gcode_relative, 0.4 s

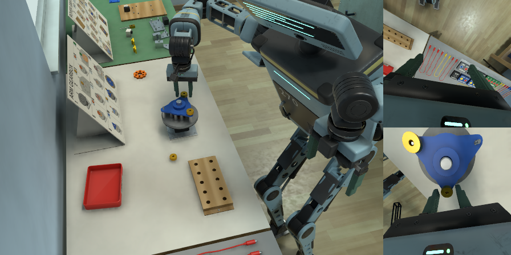R 359 -353 950, -1 1 -100, 83 -56 -1, 40. L 366 361 1221, 0 0 -100, 0 100 0, 110. Base. Camera 885 712 1894, -33 -64 -69, -87 49 -4

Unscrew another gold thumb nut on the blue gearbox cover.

T1 G91 G1 X0.0 Y0.0 Z0.0 A0.0 B0.0 C0.0 S0.0
